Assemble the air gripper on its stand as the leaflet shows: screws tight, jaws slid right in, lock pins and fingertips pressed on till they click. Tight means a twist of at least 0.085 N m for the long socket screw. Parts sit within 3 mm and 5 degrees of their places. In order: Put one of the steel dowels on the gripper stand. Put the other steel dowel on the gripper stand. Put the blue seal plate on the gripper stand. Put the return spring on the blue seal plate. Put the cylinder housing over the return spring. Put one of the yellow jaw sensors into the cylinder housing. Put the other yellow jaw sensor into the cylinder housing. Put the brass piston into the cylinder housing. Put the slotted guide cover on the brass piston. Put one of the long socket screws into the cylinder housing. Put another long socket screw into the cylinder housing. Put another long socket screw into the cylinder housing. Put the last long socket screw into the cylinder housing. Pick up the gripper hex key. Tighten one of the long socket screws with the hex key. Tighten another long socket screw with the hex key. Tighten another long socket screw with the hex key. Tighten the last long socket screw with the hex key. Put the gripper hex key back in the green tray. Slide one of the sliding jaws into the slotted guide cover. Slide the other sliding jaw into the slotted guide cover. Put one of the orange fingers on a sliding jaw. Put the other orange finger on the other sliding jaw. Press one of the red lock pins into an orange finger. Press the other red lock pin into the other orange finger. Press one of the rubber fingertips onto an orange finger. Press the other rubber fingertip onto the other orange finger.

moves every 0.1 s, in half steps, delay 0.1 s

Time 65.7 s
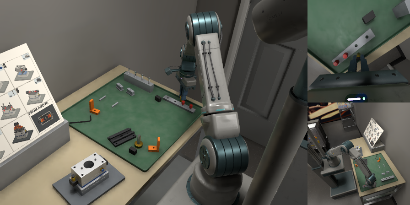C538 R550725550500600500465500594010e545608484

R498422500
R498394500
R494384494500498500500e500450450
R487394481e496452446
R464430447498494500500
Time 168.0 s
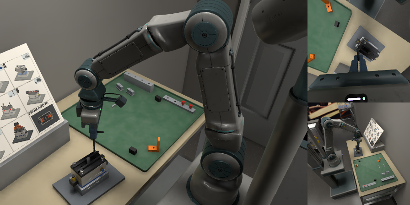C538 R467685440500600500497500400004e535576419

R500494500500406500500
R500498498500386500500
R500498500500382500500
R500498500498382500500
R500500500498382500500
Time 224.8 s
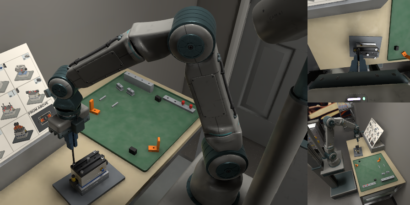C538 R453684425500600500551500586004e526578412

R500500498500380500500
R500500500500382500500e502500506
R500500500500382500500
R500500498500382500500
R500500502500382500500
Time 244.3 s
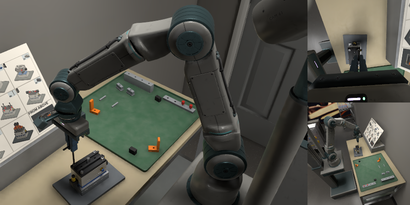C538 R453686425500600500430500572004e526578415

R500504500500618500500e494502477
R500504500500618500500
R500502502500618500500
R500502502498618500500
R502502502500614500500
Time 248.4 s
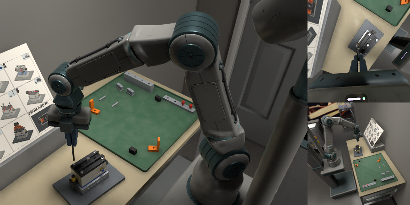C538 R453681426500600500600500505004e526578405

R516498505500390500500
R522500508500390500500
R525500510500390500500
R529500510500388500500
R533500512500388500500
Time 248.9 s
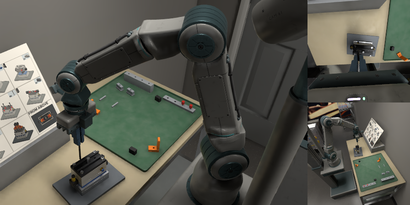C538 R458680428500600500546500589004e531576410

R535498513500390498500
R535498513500390498500
R533498512500388500500
R533500512500388500500
R531500510500390500500
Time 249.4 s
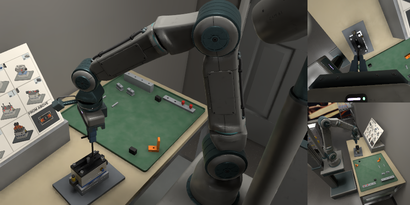C538 R468680431500600500445500584004e539574413

R527500510500390500500
R522498508500388500500
R518500505500388500500
R510504503500390500500
R506508500500390500500
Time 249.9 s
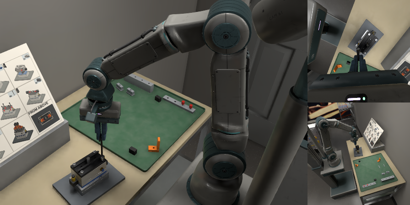C538 R474680433500600500400500494004e544573415

R502512500500388500500
R500510500500396500500
R500506500500430502500
R500502500500468502500
R500500500500486500500
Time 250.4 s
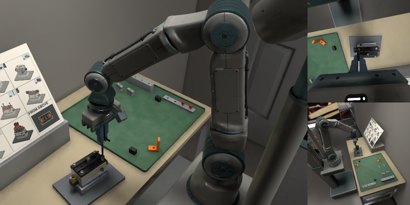C538 R474683433500600500437500422004e544573415

R500500500500488500500
R500502500500488500500
R502500500500488500500
R500500500500488500500
R500500500500488500500
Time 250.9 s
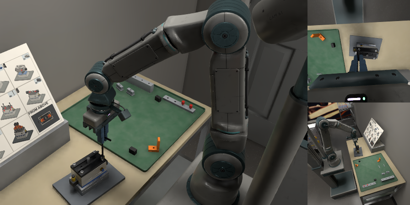C538 R474683433500600500447500415004e544573415

R500500500500488500500
R500500500500488500500
R500502500500488500500
R500502500500488500500
R500500500500488500500
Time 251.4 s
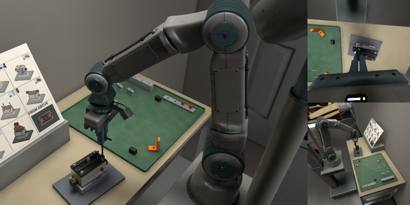C538 R474683433500600500457500410004e544573415

R502500502500488500500
R500500502500488500500e501500510
R500502500500488498500e501502520
R502502500500488498500e502502526
R500500500498488500500e506502528
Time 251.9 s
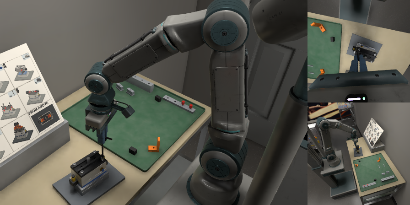C538 R474684433501600501468501405004e544573418

R500498500498492502500
hold
hold
hold
hold
R498504500
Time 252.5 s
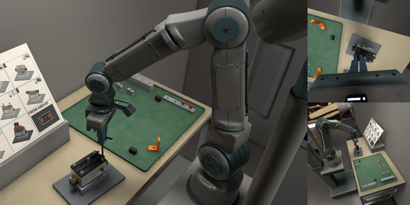C538 R474683433500600500472500404004e545573421

R498508498500504500500
R498506500500522500500
R500504500500548500500
R498504500500578500500
R498504500500600500500
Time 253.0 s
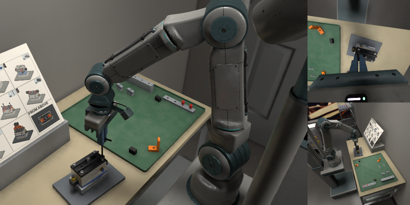C538 R474684433500600500456500410004e544573421

R498506500500610500500
R500508500500614500500
R500508502500618500500
R500508502500620500500
R500508502500620500500
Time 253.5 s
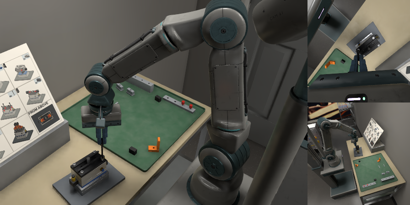C538 R474684433500600500400500491004e544573420

R500508500500618500500
R500508500500618500500
R500508500500620500500
R500508502500620500500
R502508502500620500500
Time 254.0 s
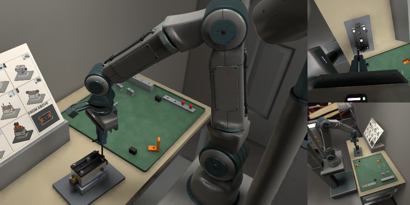C538 R474684433500600500448500586004e543573419

R502510502500620500500
R502510502500620500500
R500510502498620500500
R500508502500620500500
R500508500500620500500
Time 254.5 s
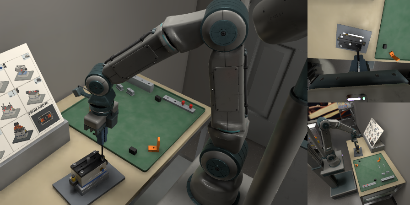C538 R474685433499600500555501584004e543573418

R500508500500618500500
R502508500500618500500
R502508502500620500500
R502510502500620500500
R500510500500620500500
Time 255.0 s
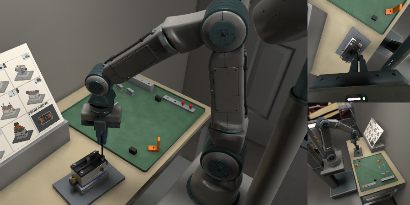C538 R474685433499600500599501487004e543573417

R500510500500620498500
R500510500500620498500
R502510500500620500500
R502508500500610500500
R502504500500570500500
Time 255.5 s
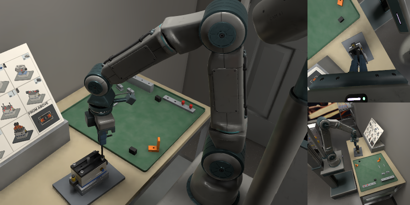C538 R474685433500600500531500405004e543573416

R502498502500518500500
R502496502500456500500
R502494502500406498500
R500496500500386500500
R498498500500382500500
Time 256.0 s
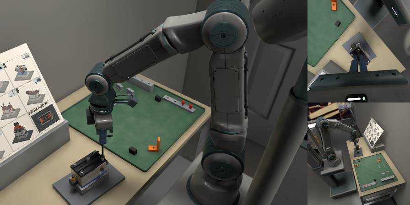C538 R475684433500600500536500407004e544573416

R500500500500382500500
R500500502500382500500
R500500502500382500500
R500500500500382500500
R500500500500380500500
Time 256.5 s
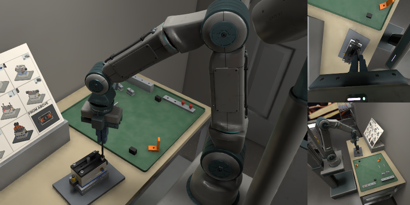C538 R474684433500600500600500491004e544573417

R500500500500380500500
R500500500500382500500
R500500500500382500500
R498500500500382500500
R498500500500382500500
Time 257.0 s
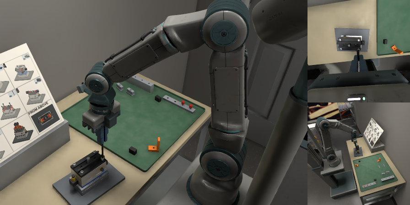C538 R474684433500600500551500586004e544573417

R500500500500380500500
R500500500500380500500
R500500498500382500500
R500500498500382500500
R500500498502382500500
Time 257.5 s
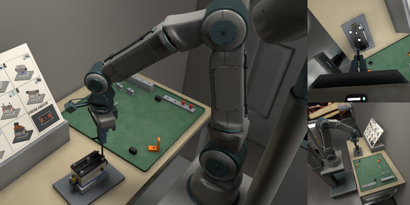C538 R474684433500600499445501583004e544573418

R500500500500380500500
R502500500500380500500
R502500500500382500500
R502500500500382500500
R500500500500390500500
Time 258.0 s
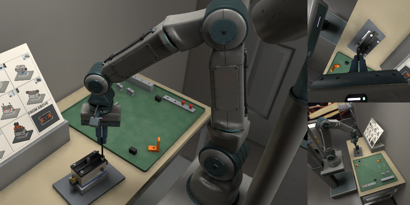C538 R474684433500600500401501486004e544573419

R500500500500430500500
R500500500
hold
hold
R500504500500512502500
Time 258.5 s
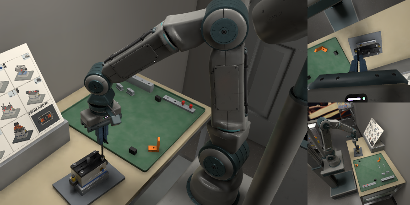C538 R474684433500600501422501438004e544573419

R500506500500526502500
R500508500498552500500
R500508500498580500500
R500508500500600500500
R500508500500612500500
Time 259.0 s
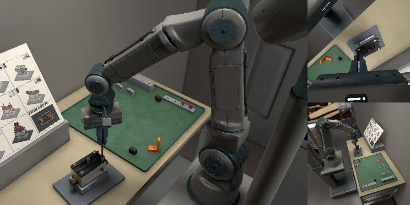C538 R474685433500600500404500472004e544573420

R500508502500618500500
R500508502500620498500
R500508502500620498500
R500508502500620500500
R502508502500620500500
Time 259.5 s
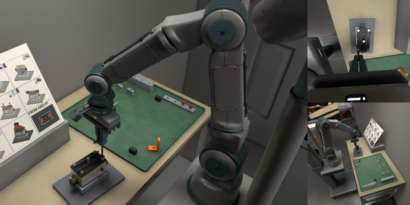C538 R474685433500600500431500572004e543573419

R502508502500620500500
R502508502500620498500
R500508502500618498500
R500508502500618498500
R500508500500620500500
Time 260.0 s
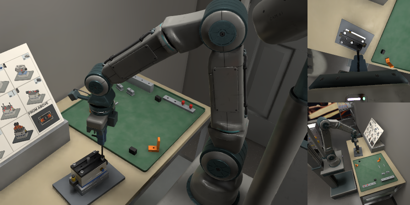C538 R474685433500600500534500594004e543573418

R502508500502620500500
R502508502500620500500
R500508502500620500500
R500508502500620500500
R502508502500620500500
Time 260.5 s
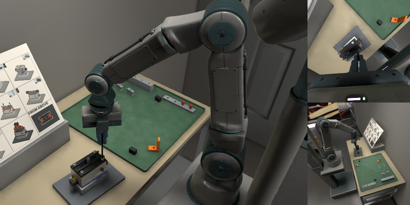C538 R474685433500600500600500509004e543573417

R502508502500620500500
R502508500500620498500
R500508500500618498500
R500510500502618498500
R500508500502612500500
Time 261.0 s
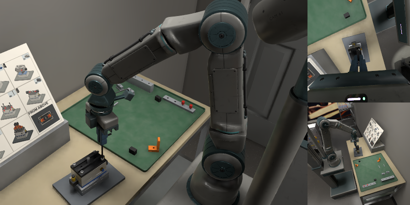C538 R474685433500600499552500415004e543573416

R500502502500570500500
R500496502500518500500
R500494502500456500500
R500494500500406500500
R500496500500386500500
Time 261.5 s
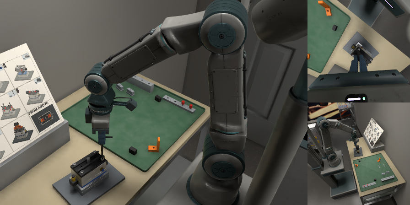C538 R474684433500600500516500401004e543573415

R500498500500382500500
R502500500500382500500
R500500500500382500500
R500500500500382500500
R500500500500382500500
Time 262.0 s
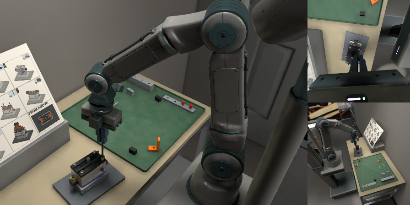C538 R474684433500600500595500470004e543573416

R500500500500380500500
R498500500500380500500
R498500500500382500500
R500500500500382500500
R500500500500382500500
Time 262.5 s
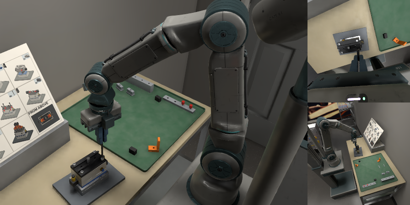C538 R474684433500600500569500573004e544573417

R500500500500380500500
R500500500500380500500
R500500500502382500500
R502500500502382500500
R502500498500382500500
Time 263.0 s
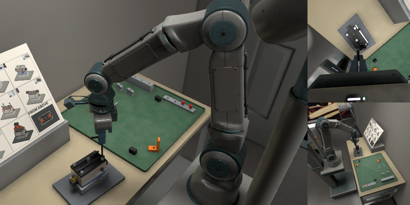C538 R474684433500600500464500593004e544573418

R500500500500382500500
R500500500500380500500
R500500500500380500500
R500500500500382500500
R500500500500382500500
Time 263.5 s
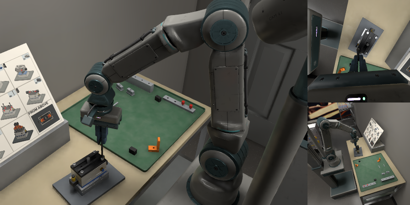C538 R474684433500600500400500508004e544573418

R502500502500390500500
R502500500500430500500
R500500500
R500500500500496500500
R500500500
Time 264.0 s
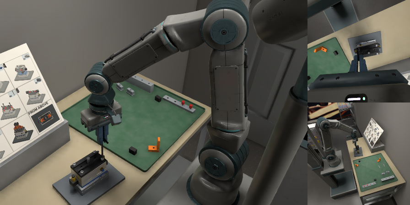C538 R474684433500600500422500438004e544573419

hold
R500500500500502500500
R500504500500512500500
R502506498500526500500
R500508498500552500500
R500508500500578500500
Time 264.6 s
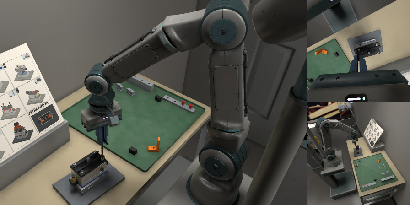C538 R474685433500600500416500445004e544573419

R500508500500600500500
R500510500500614500500
R500510500500618500500
R500510502500618500500
R500510502500620500500
